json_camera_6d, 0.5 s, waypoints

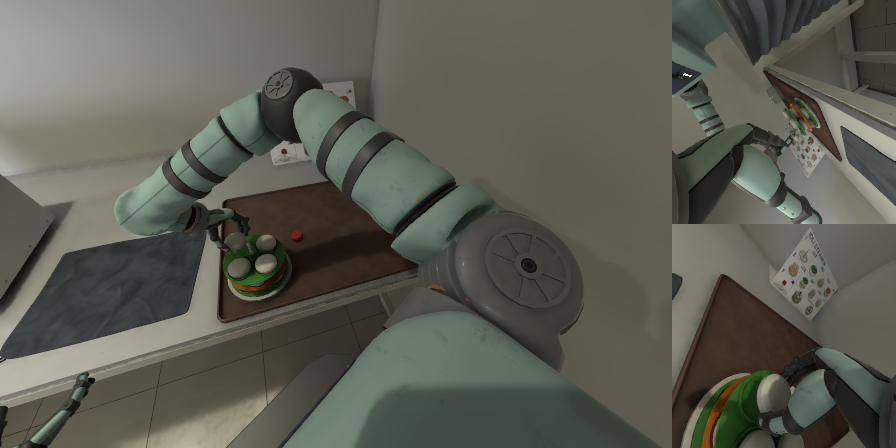R -247 37 548, 17 72 67, 39 -67 63, 43, tips 13 10 104, 18 66 105, 4 66 105. L -421 251 322, -35 -53 78, -94 26 -24, 81, tips 13 10 103, 18 -89 104, 3 -90 105. Base. Head -44 47. Camera 1550, 1 -68 -73
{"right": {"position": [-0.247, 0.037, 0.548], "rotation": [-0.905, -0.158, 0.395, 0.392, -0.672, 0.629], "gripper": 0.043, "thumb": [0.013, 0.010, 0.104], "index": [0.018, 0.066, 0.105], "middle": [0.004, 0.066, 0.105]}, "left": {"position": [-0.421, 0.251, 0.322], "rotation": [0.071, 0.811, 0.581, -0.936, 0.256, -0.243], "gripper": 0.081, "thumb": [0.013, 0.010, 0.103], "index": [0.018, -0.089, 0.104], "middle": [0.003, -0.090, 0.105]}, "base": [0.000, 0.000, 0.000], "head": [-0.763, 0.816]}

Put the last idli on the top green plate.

{"right": {"position": [-0.244, 0.050, 0.568], "rotation": [-0.905, -0.158, 0.395, 0.392, -0.671, 0.629], "gripper": 0.029, "thumb": [0.014, 0.023, 0.102], "index": [0.017, 0.057, 0.104], "middle": [0.003, 0.061, 0.104]}, "left": {"position": [-0.421, 0.251, 0.322], "rotation": [0.070, 0.811, 0.581, -0.936, 0.255, -0.243], "gripper": 0.081, "thumb": [0.013, 0.010, 0.103], "index": [0.018, -0.089, 0.104], "middle": [0.003, -0.089, 0.105]}, "base": [0.000, 0.000, 0.000], "head": [-0.763, 0.815]}
